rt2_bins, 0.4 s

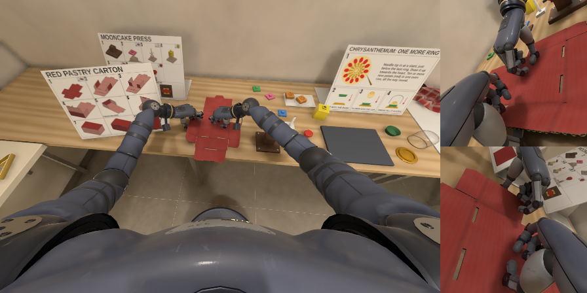R 593 12 1, 8 18 -98, 36 91 19, 6, tips 18 33 107, 18 63 108, 6 44 74, -10 40 66, -21 39 60. L 596 129 17, 12 -26 -96, -41 86 -29, 26, tips 16 -18 107, 16 -75 107, 6 -44 74, -10 -40 66, -22 -39 60. Base. Camera 114 0 613, 50 0 -87, 0 -100 0

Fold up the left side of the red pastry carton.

0 128 128 128 128 128 128 221 127 127 127 128 128 128 128 128 128 128 128 128 128 128 128 130 109 149 108 129 178 187 128 128 128 128 128 128 128 128 128 128 128 128 128 128 128 128 128 128
